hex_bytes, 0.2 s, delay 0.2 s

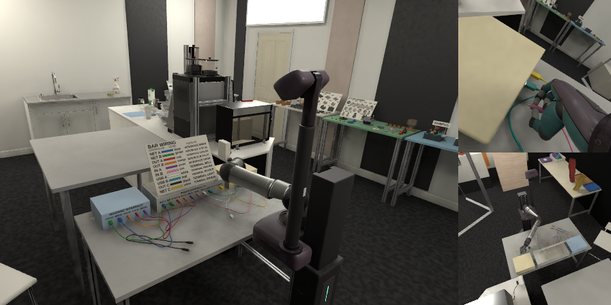R 131 865 1749, -13 98 15, 76 0 65, 0, tips 15 36 106, 19 55 108, 6 45 62, -11 44 55, -22 42 50. Base. Camera 901, 1 34 94, 100 -4 0

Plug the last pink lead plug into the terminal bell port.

6F97F07BD7E998C81EFFF7FD7F37FF800800800800800800800800800800800800800800800
